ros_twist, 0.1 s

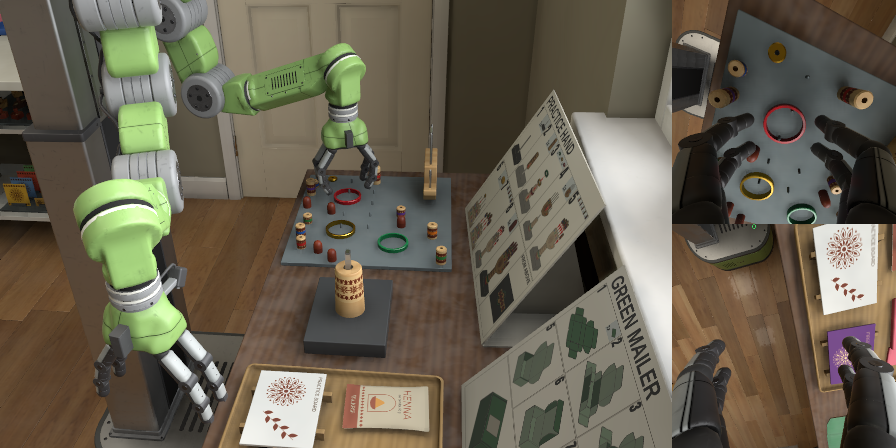R 200 -564 135, 0 1 -100, 98 -20 -1, 126, tips 18 -74 147, 18 74 147, -18 74 147, -18 -74 147. L 347 140 49, 0 0 -100, 93 36 0, 67, tips 18 42 146, 18 -41 146, -18 -42 146, -18 42 147. Base. Camera 533 -1164 771, -14 84 -53, 99 13 -5

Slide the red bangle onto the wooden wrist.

right_twist: {linear: {x: 0.000, y: 0.000, z: 0.000}, angular: {x: 0.00, y: 0.00, z: 0.00}}
right_gripper: {position: 0.126}
right_thumb: {thumb_x: 0.000, thumb_y: 0.000, thumb_z: 0.000}
right_index: {index_x: 0.000, index_y: 0.000, index_z: 0.000}
right_middle: {middle_x: 0.000, middle_y: 0.000, middle_z: 0.000}
right_ring: {ring_x: 0.000, ring_y: 0.000, ring_z: 0.000}
left_twist: {linear: {x: 0.003, y: 0.003, z: -0.053}, angular: {x: 0.00, y: 0.00, z: 0.00}}
left_gripper: {position: 0.064}
left_thumb: {thumb_x: 0.000, thumb_y: -0.016, thumb_z: 0.000}
left_index: {index_x: 0.000, index_y: 0.030, index_z: 0.000}
left_middle: {middle_x: 0.000, middle_y: 0.032, middle_z: 0.005}
left_ring: {ring_x: 0.000, ring_y: -0.029, ring_z: 0.008}
cmd_vel: {linear: {x: 0.000, y: 0.000}, angular: {z: 0.00}}
